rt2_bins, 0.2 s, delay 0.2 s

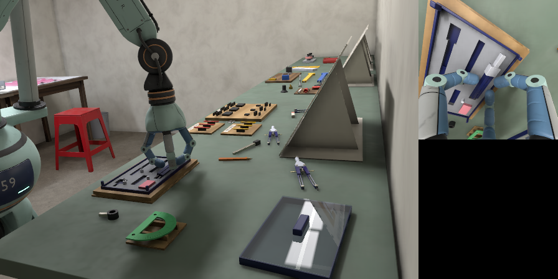R 420 166 18, 7 -3 -100, 99 11 6, 26, tips 0 -26 133, 16 10 130, -15 12 131. Base. Camera 899 -492 316, -48 83 -28, 88 48 -7

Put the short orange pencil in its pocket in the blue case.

0 128 128 137 130 130 128 202 128 128 128 128 128 128 128 127 128 128 128 128
